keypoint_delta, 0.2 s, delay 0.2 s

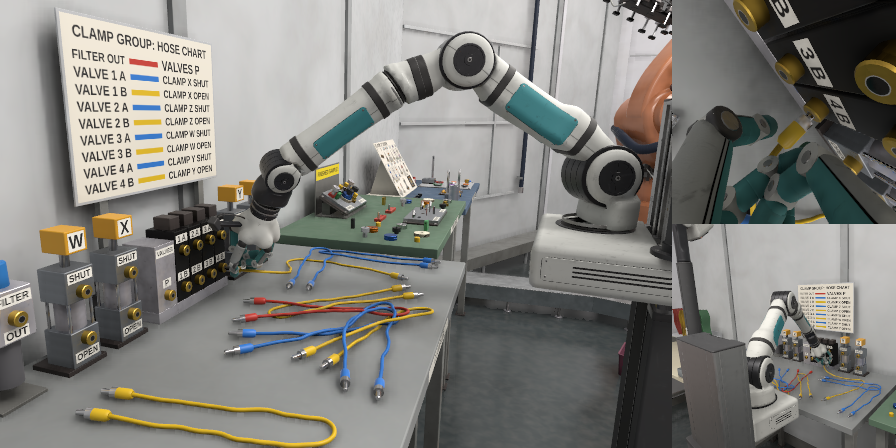R -207 335 1073, -39 88 29, 35 -15 92, 28, tips 0 -23 147, -20 7 93, 12 16 147, -13 18 147, 12 4 124. Base. Camera 393, 0 22 98, 100 -1 0

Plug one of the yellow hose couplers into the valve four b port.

R506501498501501501501500501t500500500i500500501m501501500r500500500l500500500
